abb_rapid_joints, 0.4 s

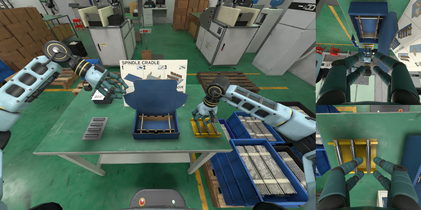R joints 67 55 -70 108 -102 95 139, 458 -232 80, 0 0 -100, -1 100 0, 22, tips 19 -19 131, 19 19 131, -19 19 131, -19 -19 131. L joints 71 57 -53 96 -58 84 40, 477 152 265, -5 -75 -65, 100 -2 -6, 19, tips 19 20 131, 19 -16 131, -19 -15 131, -19 19 131. Torso joints 652. Base. Head 0 47. Camera 133 0 552, 68 0 -73, 0 -100 0
T_ROB_R: MoveAbsJ [67.4,55.1,-69.9,107.5,-101.7,95.1,139.1], vmax, fine, tool0;
T_ROB_R: g_MoveTo 21.8;
T_ROB_R: Set_thumb [18.6,-19.0,131.2];
T_ROB_R: Set_index [18.6,19.0,131.1];
T_ROB_R: Set_middle [-18.6,18.8,131.3];
T_ROB_R: Set_ring [-18.6,-18.7,130.9];
T_ROB_L: MoveAbsJ [70.9,56.9,-52.5,96.0,-57.7,83.7,40.4], vmax, fine, tool0;
T_ROB_L: g_MoveTo 19.0;
T_ROB_L: Set_thumb [19.0,19.6,131.4];
T_ROB_L: Set_index [18.6,-15.6,130.9];
T_ROB_L: Set_middle [-18.6,-14.8,130.8];
T_ROB_L: Set_ring [-18.6,19.5,131.3];
Set_torso [651.8];
Set_base [0.0,0.0,0.0];
Set_head [-0.1,46.9];

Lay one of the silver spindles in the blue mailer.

T_ROB_R: MoveAbsJ [64.9,54.9,-74.5,106.0,-105.2,88.7,138.9], vmax, fine, tool0;
T_ROB_R: g_MoveTo 21.5;
T_ROB_R: Set_thumb [18.6,-19.0,131.6];
T_ROB_R: Set_index [18.6,18.9,131.2];
T_ROB_R: Set_middle [-18.6,18.7,131.4];
T_ROB_R: Set_ring [-18.6,-18.6,130.9];
T_ROB_L: MoveAbsJ [70.2,49.1,-49.6,81.4,-53.8,80.4,31.7], vmax, fine, tool0;
T_ROB_L: g_MoveTo 18.9;
T_ROB_L: Set_thumb [19.0,19.8,130.6];
T_ROB_L: Set_index [18.6,-15.8,131.0];
T_ROB_L: Set_ring [-18.6,19.0,130.5];
Set_torso [650.8];
Set_base [-0.2,0.1,0.0];
